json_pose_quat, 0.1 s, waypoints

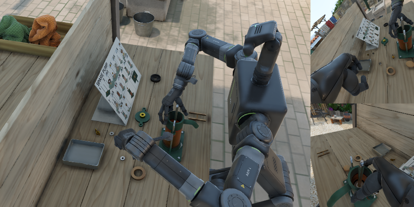R 307 -9 963, -33 38 -86, 82 57 -6, 96, tips 15 -12 123, 24 103 125, 7 106 125, -10 40 66, -22 39 60. L 450 307 1101, 5 -8 -100, -53 84 -9, 10, tips 18 -29 106, 18 -65 108, 6 -44 74, -10 -40 67, -21 -39 59. Base. Camera 318 943 2000, 6 -70 -71, -99 -15 6
{"right": {"position": [0.307, -0.009, 0.963], "rotation": [0.244, -0.456, -0.850, -0.095], "gripper": 0.096, "thumb": [0.015, -0.012, 0.123], "index": [0.024, 0.103, 0.125], "middle": [0.007, 0.106, 0.125], "ring": [-0.010, 0.040, 0.066], "little": [-0.022, 0.039, 0.060]}, "left": {"position": [0.450, 0.307, 1.101], "rotation": [0.013, -0.277, 0.960, -0.043], "gripper": 0.010, "thumb": [0.018, -0.029, 0.106], "index": [0.018, -0.065, 0.108], "middle": [0.006, -0.044, 0.074], "ring": [-0.010, -0.040, 0.067], "little": [-0.021, -0.039, 0.059]}, "base": [0.000, 0.000, 0.000]}

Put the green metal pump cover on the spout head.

{"right": {"position": [0.313, -0.017, 1.011], "rotation": [0.239, -0.457, -0.852, -0.092], "index": [0.023, 0.105, 0.124], "middle": [0.006, 0.106, 0.126], "ring": [-0.010, 0.041, 0.065], "little": [-0.021, 0.040, 0.059]}, "left": {"rotation": [0.008, -0.278, 0.960, -0.042], "gripper": 0.009, "thumb": [0.018, -0.029, 0.107], "middle": [0.006, -0.043, 0.075], "little": [-0.021, -0.039, 0.060]}}
